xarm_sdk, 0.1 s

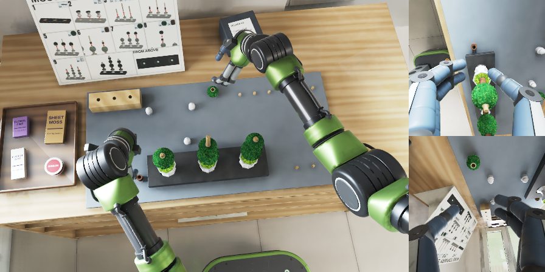R 739 100 182, 7 49 -87, -99 13 0, 54, tips 0 -37 146, 12 35 147, -12 35 147. L 496 358 177, 0 -1 -100, 98 -22 1, 34, tips 0 26 146, 12 -25 146, -12 -25 147. Camera 230 193 1082, 33 -3 -94, -11 -99 -1
right.set_servo_cartesian([739.0, 99.6, 182.0, 180.0, 29.8, -97.6])
right.set_gripper_position(367)
right.move_thumb(0.0, -36.5, 145.8)
right.move_index(11.5, 34.8, 146.6)
right.move_middle(-11.5, 35.1, 146.7)
left.set_servo_cartesian([495.6, 357.6, 176.6, 179.7, 0.3, 77.5])
left.set_gripper_position(226)
left.move_thumb(0.0, 25.7, 145.5)
left.move_index(11.5, -24.8, 146.2)
left.move_middle(-11.5, -25.1, 147.2)

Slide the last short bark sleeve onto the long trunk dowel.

right.set_servo_cartesian([746.0, 110.2, 179.0, 180.3, 29.8, -97.7])
right.set_gripper_position(365)
right.move_thumb(0.0, -36.3, 145.8)
right.move_index(11.5, 34.5, 146.5)
right.move_middle(-11.5, 34.8, 146.6)
left.set_servo_cartesian([490.5, 366.4, 169.5, 179.7, 0.3, 80.1])
left.set_gripper_position(228)
left.move_thumb(0.0, 26.0, 145.6)
left.move_index(11.5, -25.0, 146.2)
left.move_middle(-11.5, -25.0, 147.4)
